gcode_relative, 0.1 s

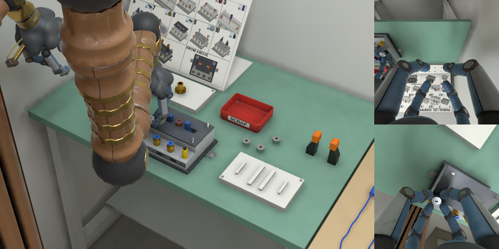R 474 72 83, 1 0 -100, -15 -99 0, 30, tips 0 -25 179, 25 0 179, 0 25 179, -25 0 179. L 380 304 221, 46 6 -88, -72 61 -33, 50, tips 0 35 179, 35 0 179, 0 -35 179, -34 0 179. Base. Camera -348 -800 1102, 56 50 -66, 67 -74 0

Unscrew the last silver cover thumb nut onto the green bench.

T1 G91 G1 X-0.4 Y-0.2 Z-0.3 A0.0 B0.1 C-8.0 S30.0
T2 G91 G1 X0.0 Y0.0 Z0.0 A0.0 B0.0 C0.0 S49.1
